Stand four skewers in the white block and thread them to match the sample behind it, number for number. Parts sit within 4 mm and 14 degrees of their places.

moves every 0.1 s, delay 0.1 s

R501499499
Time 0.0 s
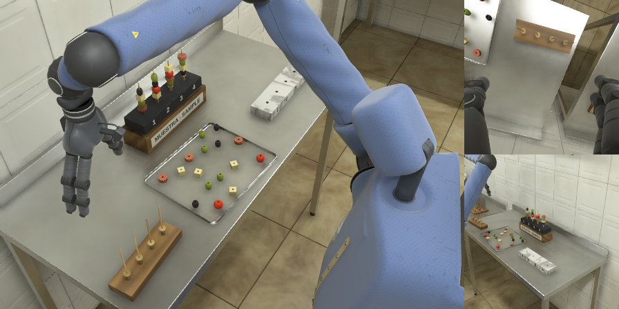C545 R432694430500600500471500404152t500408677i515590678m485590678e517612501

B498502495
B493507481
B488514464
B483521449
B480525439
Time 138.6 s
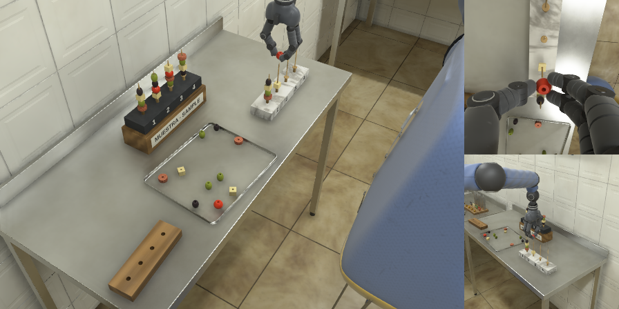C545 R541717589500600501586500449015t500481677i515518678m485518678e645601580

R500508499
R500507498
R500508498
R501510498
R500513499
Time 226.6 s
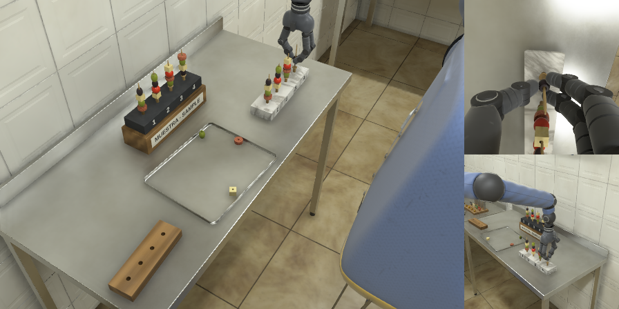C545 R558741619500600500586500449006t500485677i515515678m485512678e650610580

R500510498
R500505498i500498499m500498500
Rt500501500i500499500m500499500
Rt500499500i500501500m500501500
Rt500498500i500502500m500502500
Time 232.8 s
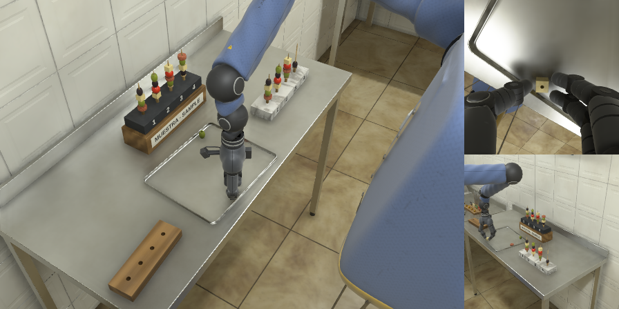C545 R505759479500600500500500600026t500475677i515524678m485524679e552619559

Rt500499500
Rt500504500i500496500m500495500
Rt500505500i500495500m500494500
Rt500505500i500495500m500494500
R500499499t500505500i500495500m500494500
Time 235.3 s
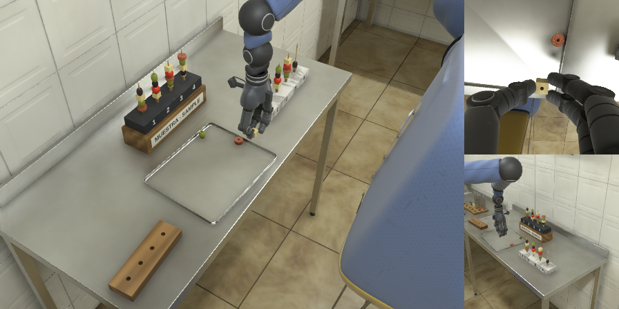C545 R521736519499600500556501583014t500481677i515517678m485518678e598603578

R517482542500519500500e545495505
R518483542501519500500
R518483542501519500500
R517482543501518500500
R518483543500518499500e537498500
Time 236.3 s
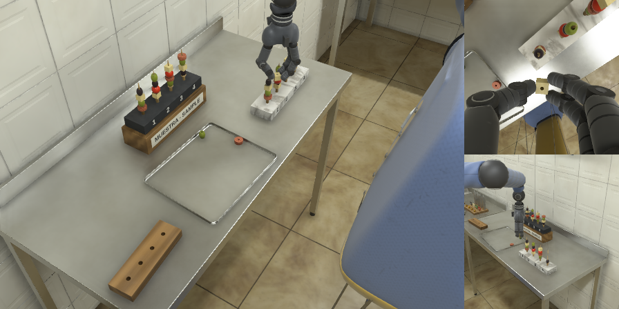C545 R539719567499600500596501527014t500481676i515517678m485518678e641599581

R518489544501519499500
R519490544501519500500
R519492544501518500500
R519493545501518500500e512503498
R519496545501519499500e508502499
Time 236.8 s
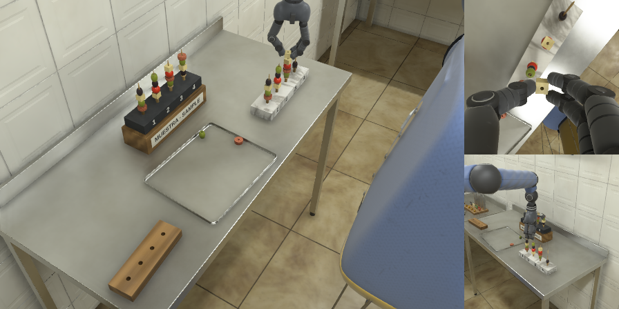C545 R549715591499600500600501493014t500481676i515518678m485518678e653601579

R518498544501519500500e506502499
R517500540501519500500
R515501534501518500500
R511501524501515500500
R507501515501512500500
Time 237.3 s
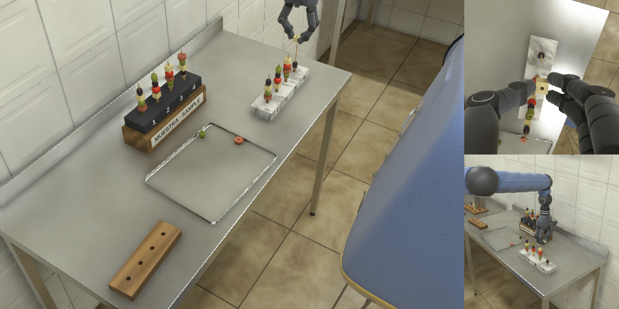C545 R558715614500600499591500459014t500481676i515518678m485518678e657602578

R503499506501507499500
hold
R499498498501500500500
hold
hold
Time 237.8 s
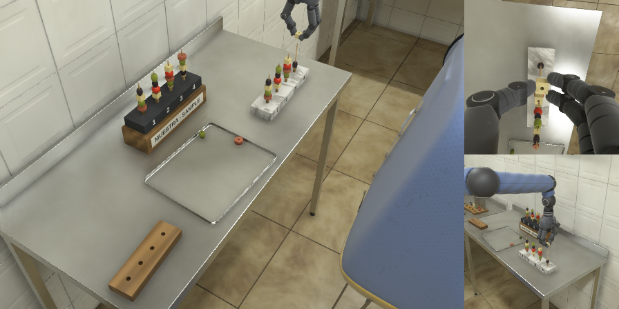C545 R559715618500600500586500449014t500481676i515518678m485518678e657603579

R501503500500498500500
R501508502500497500500
R500510502
R500509500501499500500
R501507499501499500500
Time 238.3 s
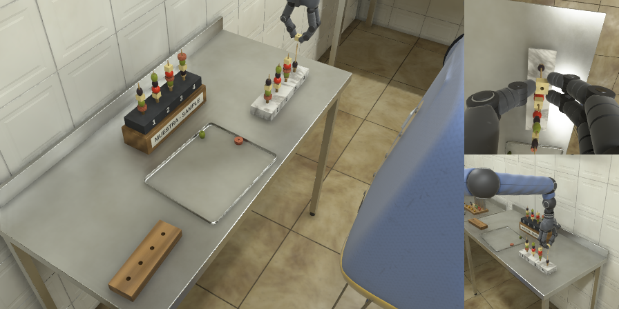C545 R560719619500600500588500452014t500481676i515518678m485518678e656604579

R501507498
R500507498
R500510498
R500515499
R501522499e492505502
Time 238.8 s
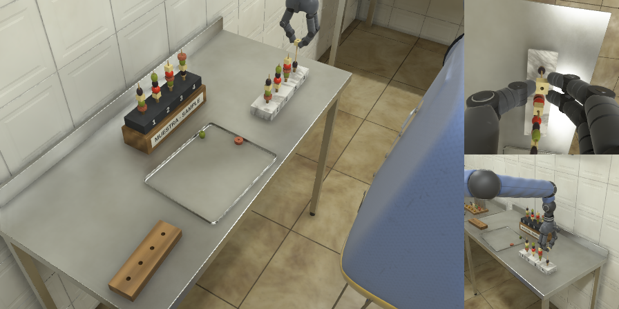C545 R560724619500600500588500453014t500481676i515518678m485518678e656606579

R501525498
R500525498
R500522498
R500517498
R500510498
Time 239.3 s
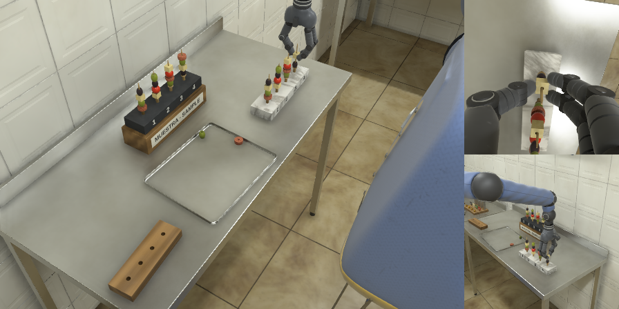C545 R560737619500600500588500452014t500481676i515518678m485518678e652609580

R500505499t500504499i500498500m500496499
R500500499t500501500i500499500m500499500
Rt500499500i500501500m500501500
Rt500498500i500502500m500502500
Rt500497500i500504500m500503500
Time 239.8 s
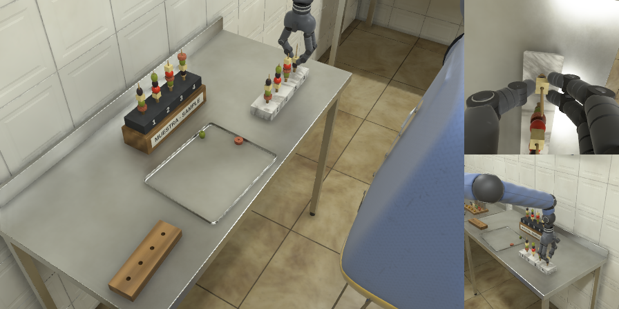C545 R559741619500600500588500452016t500480677i515518678m485518679e652610580

Rt500496500i500504500m500504500
Rm500504500
hold
Ri500501500
Ri500501500
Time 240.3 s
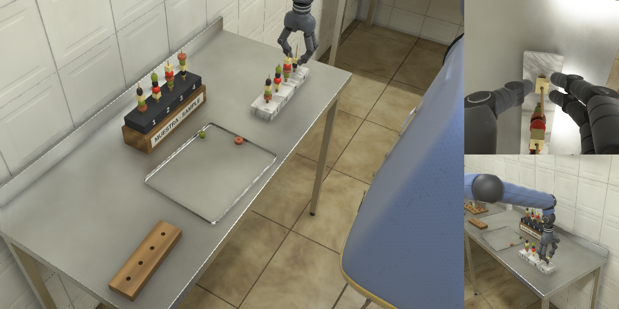C545 R559741619500600500588500452025t500476677i515522678m485523679e652610580

Rm500500499
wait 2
R500486498
R500473498
R500458498
R499451495t500501500e504485498
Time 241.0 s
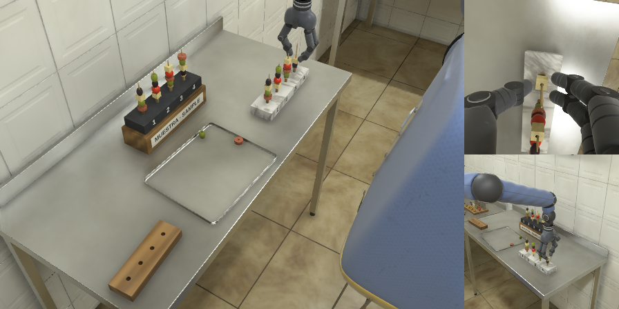C545 R559736620500600501588501452025t500475677i515523678m485523678e654609580

R488454487499504500500t500504499i500497500m500498500e496483499
R476464476499509499500t500501500i500498500
R467478466500513499500t500503499i500498499
R463487462500515499500t500499500i500499500
R463495461499516500500i500501500
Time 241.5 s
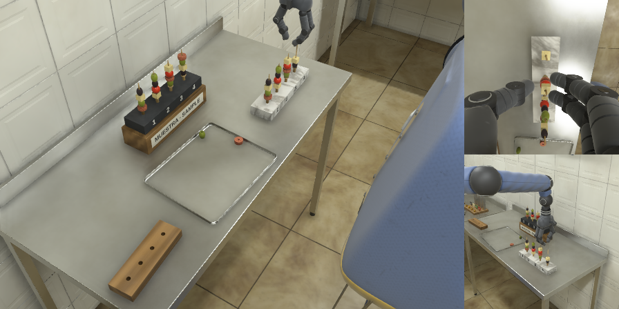C545 R551716611499600501582501443021t500478676i515521678m485522678e652602579

R463497461499516500500i500501500e468497504
R463501460499516500500e466498504
R462503460500516500500e464500503
R463507461500516500500e463504502
R464510462500516500500e463505501
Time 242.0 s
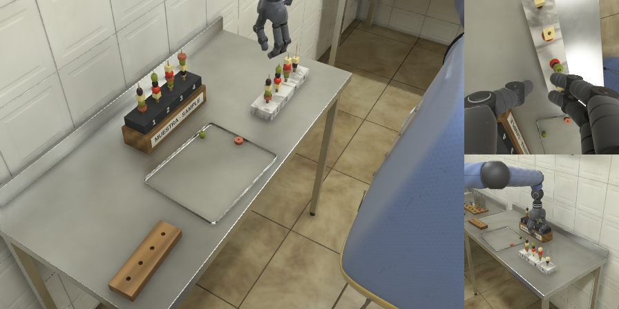C545 R532716591500600501562500422022t500477676i515522678m485521678e635600581

R464512462499516501500e462507500
R465515463500516501500e464510500
R465517464500516501500e462512499
R465519463500517501500e459512497
R466520464500517501500
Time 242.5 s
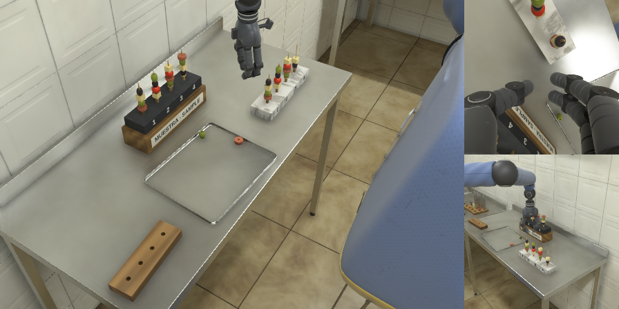C545 R513724572500600501536501407022t500477676i515522678m485521678e614604581

R467520465500516501500
R467522465499516501500
R467524464500516500500
R467524465500516500500e458519490
R468524466500516501500e461518489
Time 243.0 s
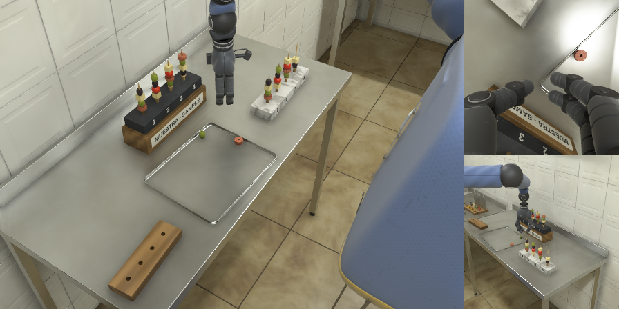C545 R495736553500600500507500400022t500477676i515522678m485521678e592612577

R471523469500516501500
R476520474500516501500
R482514480500513501500
R488508487500510501500
R495503492500506501500
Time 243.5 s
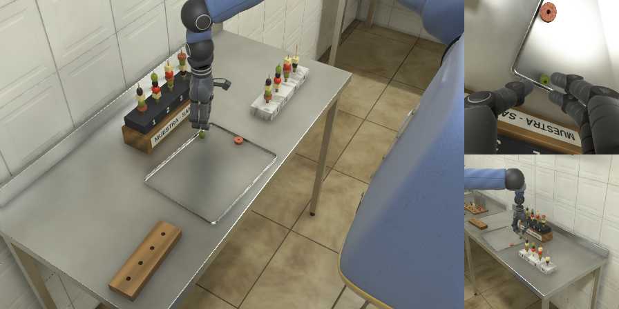C545 R481748539500600500478500402022t500477676i515522678m485521678e575621572

hold
hold
hold
R500505501
R501513503
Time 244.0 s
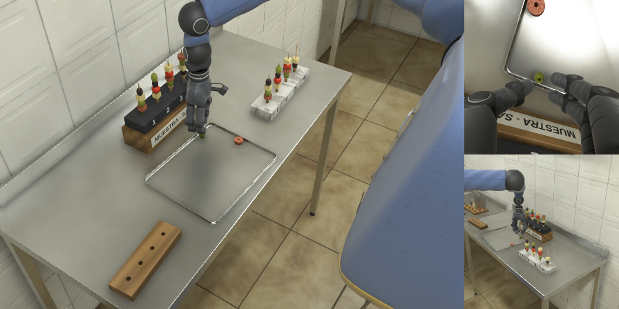C545 R479749537500600500473500404022t500477676i515522678m485521678e574622571

R501517503
R501516502
R501513499
R501510498501500500500
R500505498
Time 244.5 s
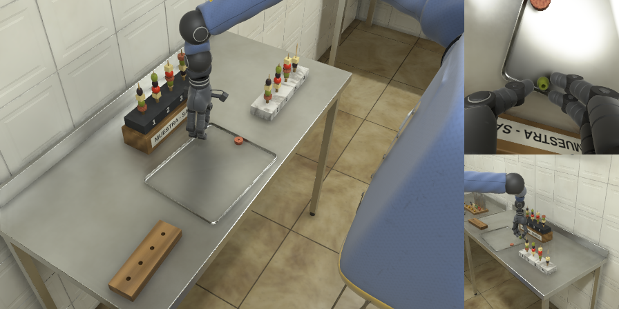C545 R479757539500600500473500404022t500477676i515522678m485521678e573627571

R500502499
hold
hold
Rt500504500i500497500m500497500
Ri500496500m500496500
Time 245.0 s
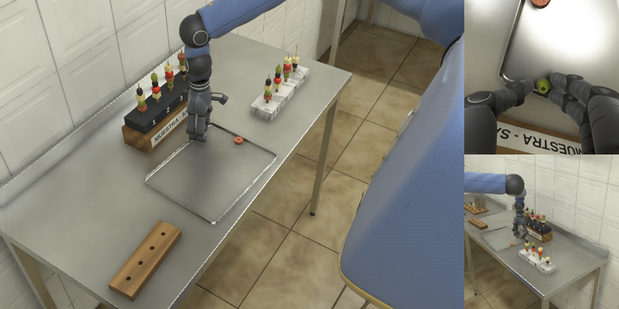C545 R479759539500600500473500404022t500477676i515522678m485521678e573628570

Rt500505500m500496500
Rt500505500i500496500m500496500
Rt500504500i500496500m500496500
Rt500505500i500496500m500496500
Rt500499500i500501500m500496500
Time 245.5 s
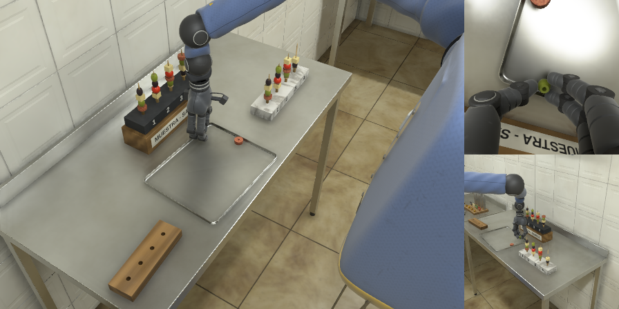C545 R479759539500600500473500404010t500483677i515517678m485516678e573628570

Rt500499500m500495500
Rm500495500
Rm500495500
Rm500494500
Rt500502499i500499500m500499499
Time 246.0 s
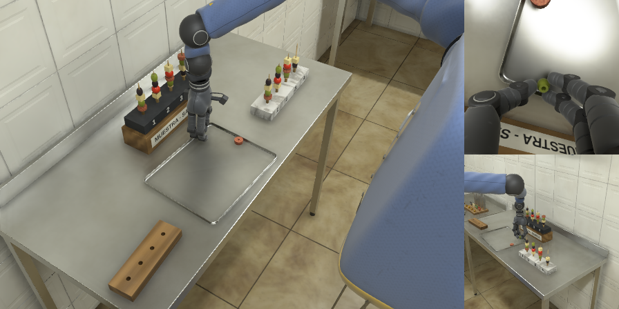C545 R479759539500600500473500404010t500482677i515518678m485511679e573628570

Rt500500499i500501500m500503499
Rt500497499i500502500m500508499
Rt500495500i500503500m500510500
Rm500509500
Ri500502500m500505500
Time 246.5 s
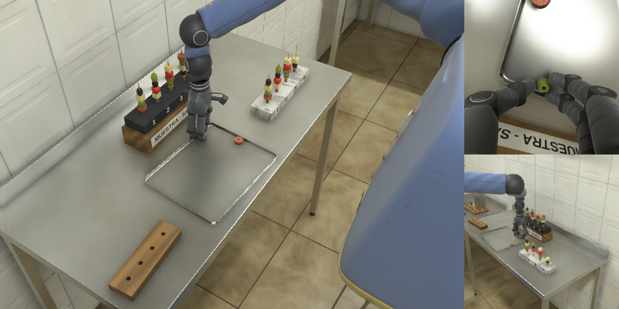C545 R479759539500600500473500404018t500479676i515520678m485518678e573628570

hold
Rt500499500
hold
hold
R502499498
R503500498
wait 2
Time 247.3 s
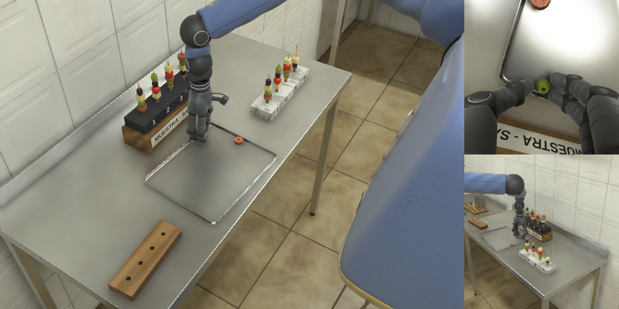C545 R480759539500600500473500404022t500477676i515522678m485521678e573628570

Rt500504500i500496500m500496500
Rt500505500i500495500m500495500
Ri500495500
Rt500505500i500495500m500495500
Rt500505500i500495500m500495500
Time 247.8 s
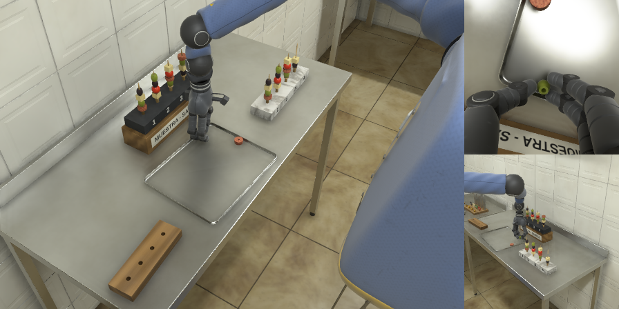C545 R480760539500600500473500404013t500482676i515517678m485517678e573629570

Rt500499500i500495500m500499500
Rt500502499i500499499m500498499
Rt500504498i500498498m500497498
Ri500500499m500498499
Ri500499500
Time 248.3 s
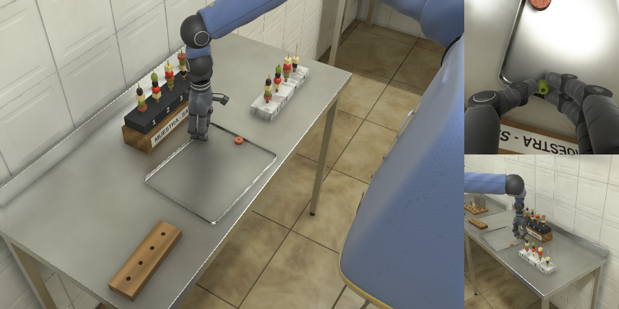C545 R480760539500600500473500404010t500483677i515515678m485515678e573629570

hold
Rt500503499m500497499
Ri500498499
R500498499
R500491499e499494500
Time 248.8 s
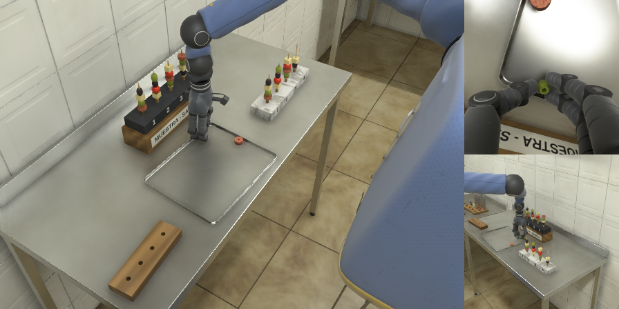C545 R480760539500600500473500404010t500483676i515515678m485516678e573628570

R501483500500499500500
R507474505500496500500
R515470512500492500500
R523467520500488500500
R529466527500486500500t500504499i500498499m500496499
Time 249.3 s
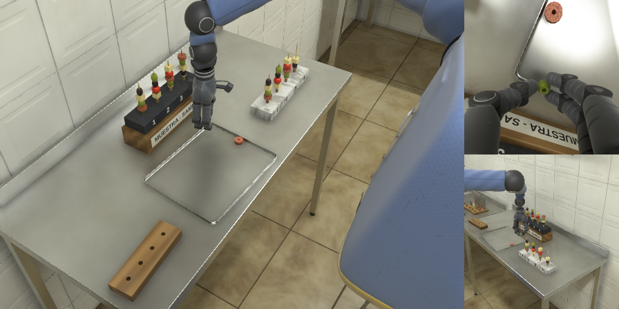C545 R484749543499600501481501402010t500483676i515515678m485516678e578622573

R532467530500485499500e538478512
R533468531500484499500e538477510
R533470530500484499500e537480508
R534470531500484499500e539482507
R535473532500484499500e540486506
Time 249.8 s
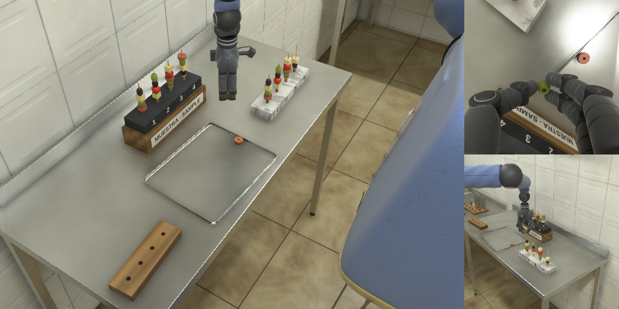C545 R501733559499600501510501400009t500484677i515515678m485516678e599610579

R536475534500484499500e541490505
R537479535500485499500e539490503
R538482535500485499500
R537483536500484500500
R538485536500484500500
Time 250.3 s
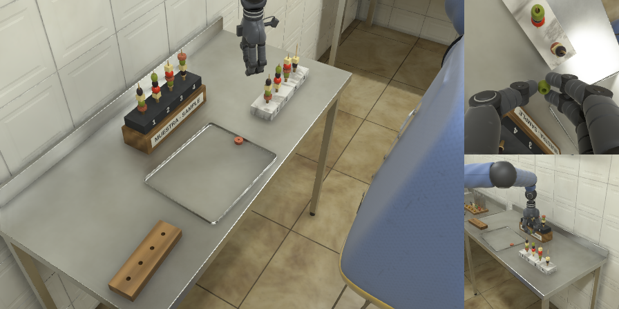C545 R520722579499600500538500407009t500484677i515515678m485516678e621603581

R539488536501484499500e535496499
R539489536501484499500
R539491536500484499500
R539493537500485500500
R539494536501485500500e530502496
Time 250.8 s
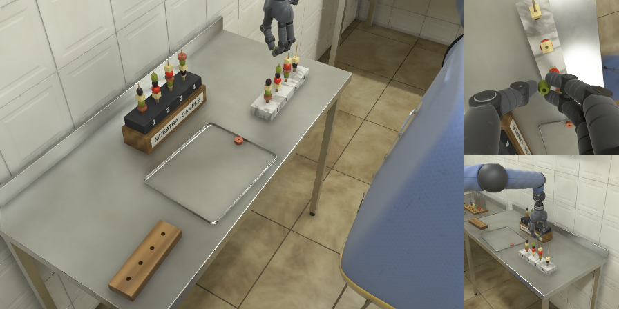C545 R540717599500600499563500423009t500484677i515515678m485516678e642602581

R539495536501484500500e526500496
R535495532501484499500
R529496526501485499500
R520498518501487499500
R513499511501490500500
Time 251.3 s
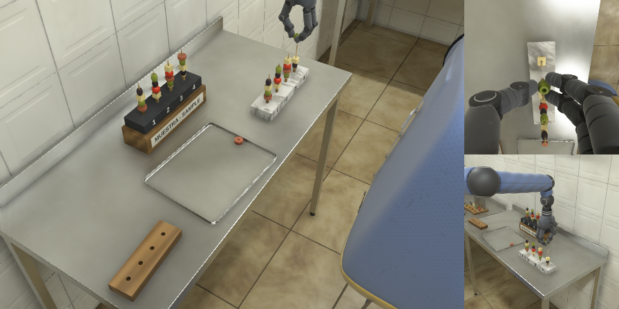C545 R558716616500600500582500443009t500484677i515515678m485516678e656603579

R506498505501494500500
R502498500
hold
hold
hold
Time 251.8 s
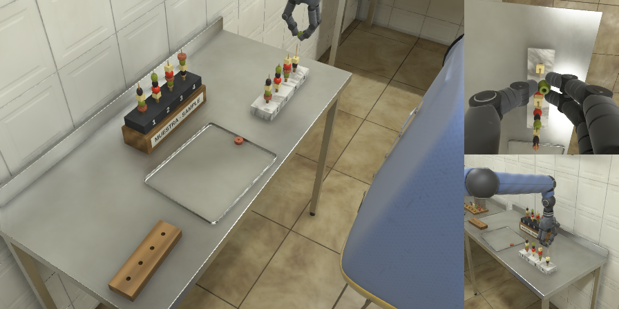C545 R560716618500600500586500449009t500484677i515515678m485516678e658603578

R498503500
R496508502
R496510502
R498509500
R500507499
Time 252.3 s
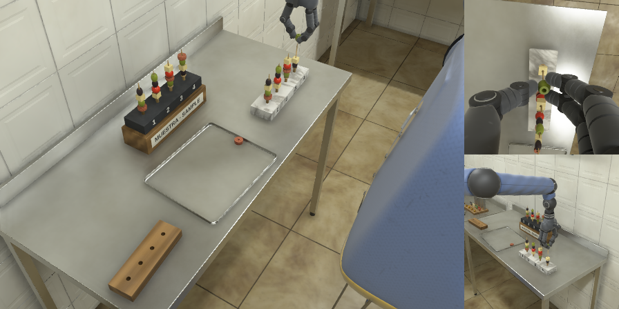C545 R559719620500600500586500449009t500484677i515515678m485516678e656604579

R501507498
R501508498
R501509498
R500512499
R500514498
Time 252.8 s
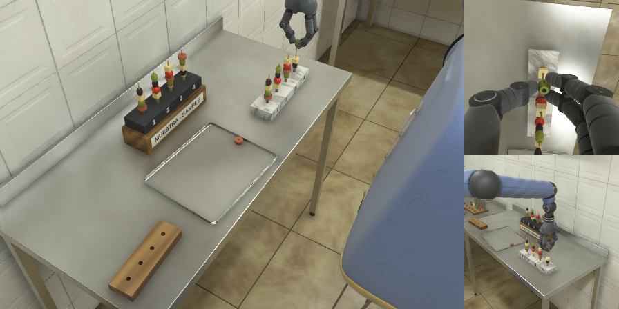C545 R559725620500600500586500449009t500484677i515515678m485516678e655606579

R500516498e491505502
R500515498e491504502
R499514498e492506502
R500514498e495505501
R500510499e494505501
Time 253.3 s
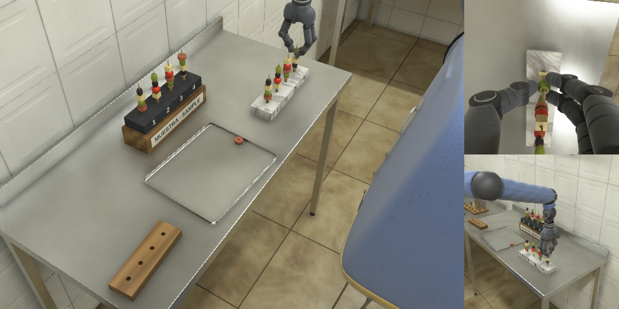C545 R558734619500600500586500449009t500484677i515515678m485516678e652608580

R501505498t500503499i500499500m500497499
Rt500501500m500499500
R501499498t500499500i500501500m500501500
Rt500498500i500502500m500502500
Rt500496500i500504500m500504500
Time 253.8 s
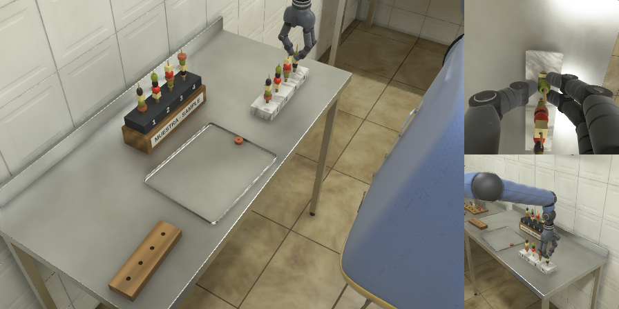C545 R559736619500600500586500449011t500483677i515515678m485517678e652609580

Rt500495500i500505500m500505500
Rt500494500i500507500m500507500
Rm500505500
Rm500502500
hold
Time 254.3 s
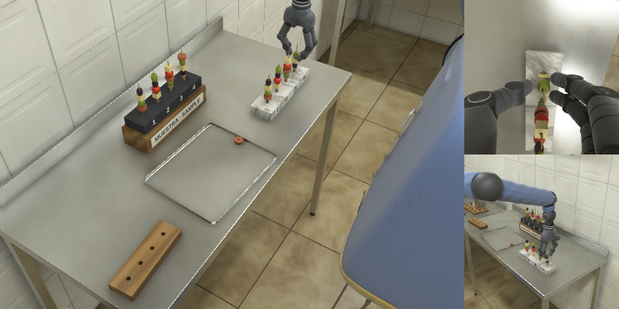C545 R559737620500600500586500449025t500476677i515523678m485524678e652609580

hold
hold
R500486498
R499473497t500498500i500502500m500502500
R496461491500501500500
R492459483500503500500t500498500
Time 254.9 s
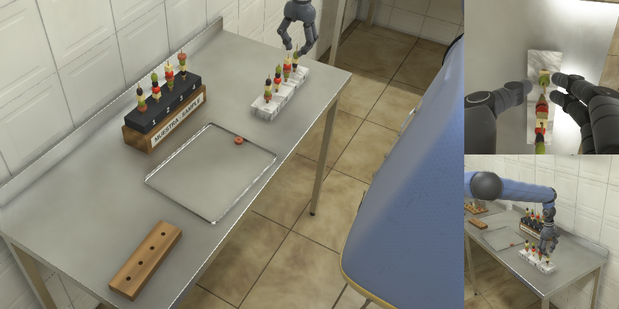C545 R558730619499600501586501449027t500475677i515524678m485524678e654608580

R483467470500505499500e494488500
R476480457499505499500
R471488451499505499500
R471492451499506500500
R471494450499506500500e477495503
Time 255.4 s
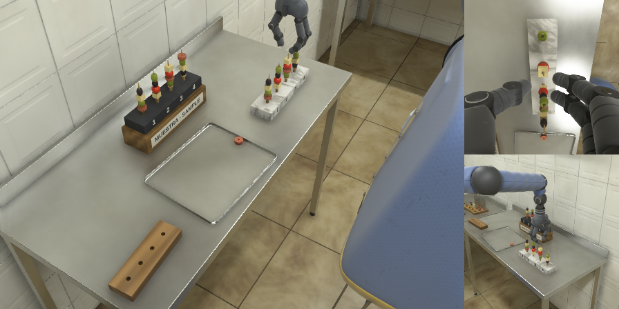C545 R547717601500600501581501442030t500473677i515525678m485525678e651603580

R472496449499506500500
R472499449500506500500
R472505450499506500500
R472510451499505500500e468503503
R473515452499505500500e465503502
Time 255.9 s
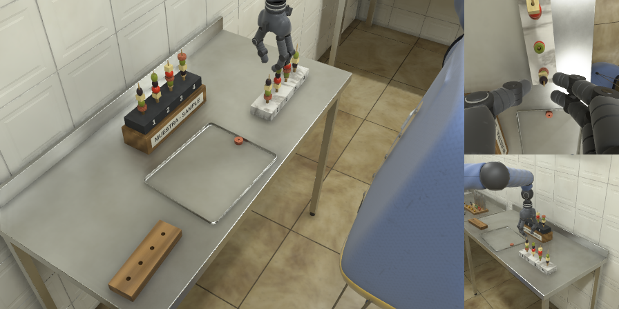C545 R533718575500600501574501433030t500473677i515525678m485525678e638601581

R474520453500506500500e465506502
R475524455499506500500e464512501
R476527457499506501500e462514499
R477529458500506501500
R478531459500506501500
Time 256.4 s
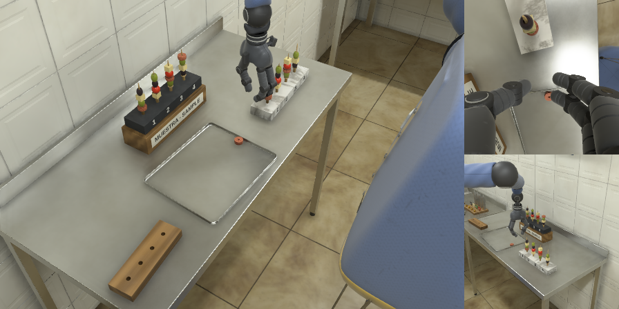C545 R519731552500600500567500426030t500473677i515525678m485525678e617604581

R479533462500505500500
R482531467500505501500
R485527472500505501500e475519496
R490520480500505501500e481514496
R493512486500504501500e487508497
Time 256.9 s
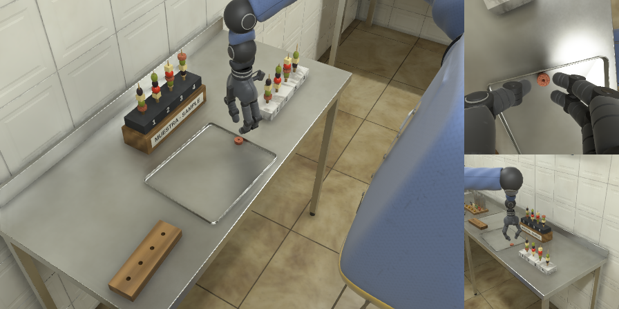C545 R510747535500600501559500419030t500473677i515525678m485525678e598614579

R497504493e496504499
Re501504500
hold
R500499499
R500499498
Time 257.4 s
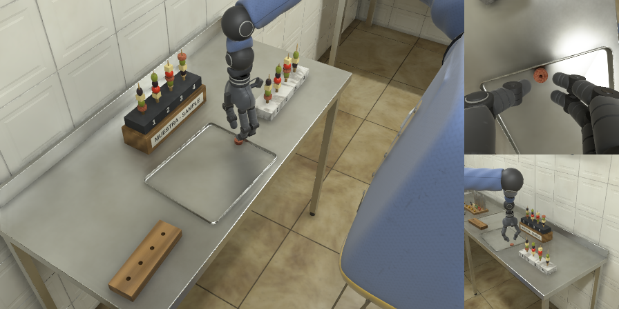C545 R509750532500600501557501418030t500473677i515525678m485525678e594616578

R504501494
R508504490
R510506488
R509507488
R506509491
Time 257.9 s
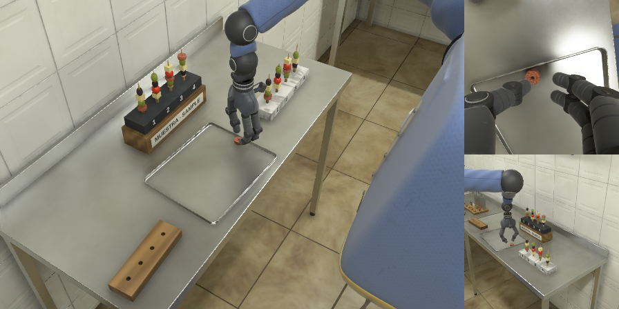C545 R512752529499600501557501418030t500473677i515525678m485525678e595618578

R504512494
R502510497
R501506498
R500502499
hold
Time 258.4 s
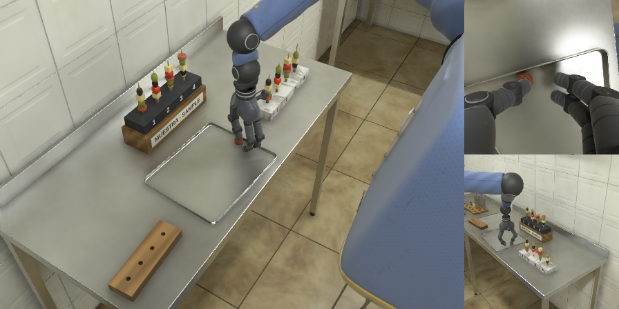C545 R513757527500600501557501418030t500473677i515525678m485525678e594622578

hold
hold
R501499499t500499500
R501500498
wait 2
R499499498
R499499497
